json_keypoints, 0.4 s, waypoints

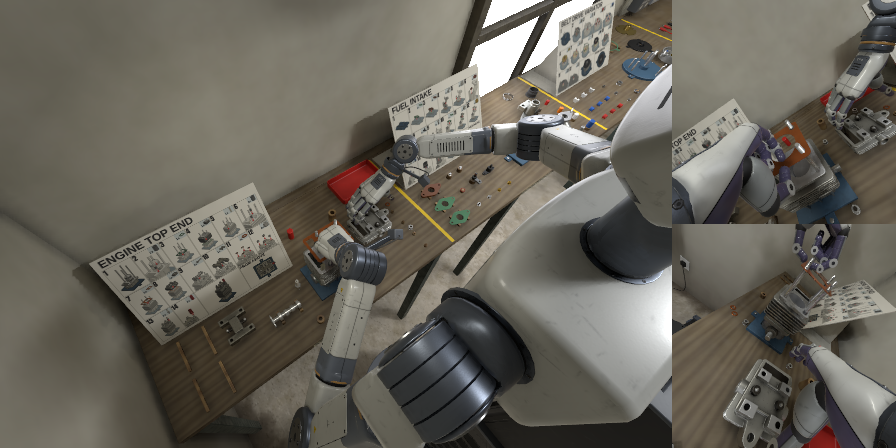R 509 -97 93, 0 0 -100, -1 100 0, 96, tips 14 -28 114, 21 121 115, 4 122 115, -13 123 112, -28 118 91. L 414 108 199, 14 -11 -98, -99 0 -14, 1, tips 18 -37 106, 18 -60 109, 6 -44 68, -10 -42 61, -22 -40 54. Base. Camera 88 344 950, 44 -31 -84, -58 -82 0
{"right": {"points": [509.1, -96.6, 213.0, 509.9, -154.8, 93.1, 508.8, -38.8, 92.9], "thumb": [14.3, -27.6, 113.8], "index": [21.4, 120.9, 114.5], "middle": [4.4, 121.5, 115.2], "ring": [-12.9, 122.5, 112.1], "little": [-28.4, 118.2, 91.3]}, "left": {"points": [397.0, 121.2, 316.5, 403.9, 107.6, 197.1, 424.2, 107.6, 200.0], "thumb": [17.9, -36.5, 105.6], "index": [18.3, -60.2, 108.5], "middle": [6.3, -43.9, 67.9], "ring": [-9.6, -41.6, 60.5], "little": [-21.7, -40.3, 54.5]}, "base": [0.0, 0.0, 0.000]}

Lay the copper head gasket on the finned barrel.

{"right": {"thumb": [14.7, -27.7, 113.7], "index": [21.5, 120.7, 113.8], "middle": [4.4, 121.7, 115.2], "ring": [-13.0, 122.5, 112.1], "little": [-29.0, 118.3, 91.4]}, "left": {"points": [397.0, 121.1, 316.8, 396.2, 107.5, 196.2, 432.0, 107.6, 201.4], "thumb": [17.0, -25.5, 106.7], "index": [16.8, -71.7, 107.9], "middle": [6.3, -43.9, 70.9], "ring": [-9.7, -41.1, 62.5], "little": [-21.7, -40.3, 56.0]}, "base": [0.0, -0.2, 0.000]}
